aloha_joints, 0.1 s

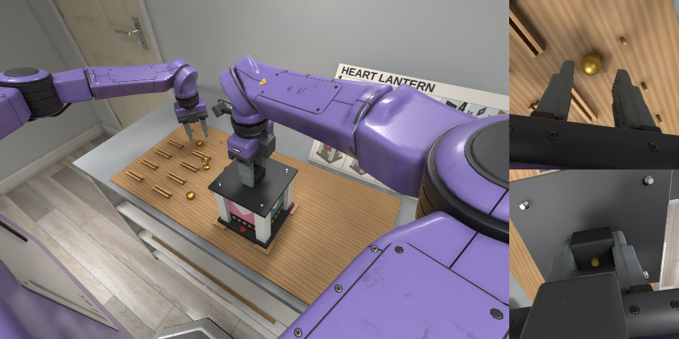R joints 106 25 74 99 75 94 -48, 472 -43 175, 0 0 -100, -100 -1 0, 39. L joints 80 40 88 67 58 93 49, 614 291 57, 1 0 -100, 77 -64 1, 42. Torso joints 782. Base. Camera 173 -265 580, 55 41 -73, 55 -83 -5
[1.394, 0.705, 1.528, 1.162, 1.017, 1.631, 0.859, 0.45, 1.847, 0.441, 1.283, 1.733, 1.304, 1.640, -0.840, 0.42, 0.782, 0.000, 0.000, 0.000]

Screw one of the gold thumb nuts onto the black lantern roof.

[1.374, 0.701, 1.529, 1.152, 1.018, 1.610, 0.863, 0.45, 1.845, 0.442, 1.282, 1.732, 1.303, 1.638, -0.842, 0.31, 0.781, 0.000, 0.000, 0.000]
